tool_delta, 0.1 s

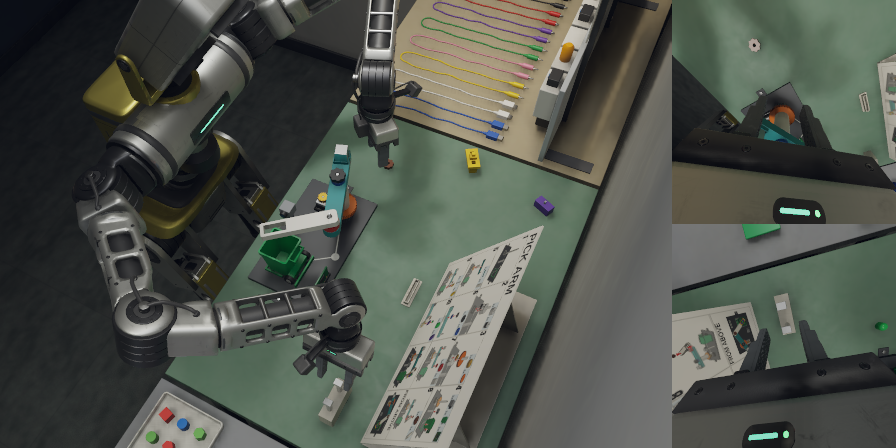R -79 1098 368, -12 97 -23, -88 0 47, 42. L 13 1056 830, 0 100 -1, 32 -1 -95, 47. Base. Camera 1231, -6 85 53, 100 7 0

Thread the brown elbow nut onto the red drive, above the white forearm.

R500500500 L529459523501500496500 B500500500
